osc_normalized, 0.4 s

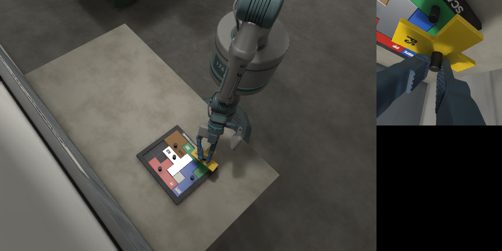R 536 271 111, 51 34 -79, -51 86 4, 14. Base. Camera 878 430 1103, -35 -29 -89, -74 67 7

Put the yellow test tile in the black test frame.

[0.134, -0.203, 0.001, -0.004, -0.008, -0.454, 0.99, 0.000, 0.000, 0.000]
